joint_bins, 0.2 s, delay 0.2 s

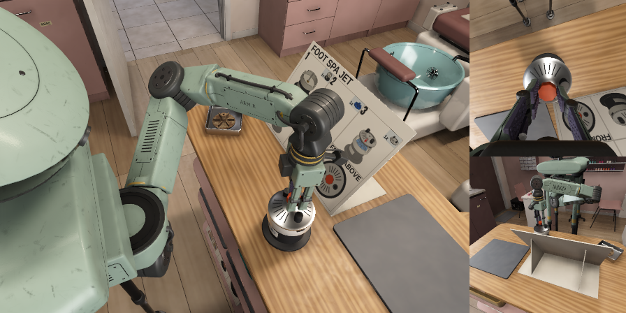R joints -65 107 61 122 -120 -104 131, 572 -6 156, 0 0 -100, 27 96 0, 32. Torso joints 618. Base. Camera 294 -310 752, 25 60 -76, 92 -39 0

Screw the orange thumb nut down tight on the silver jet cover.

123 136 131 129 124 136 95 100 129 128 128 128
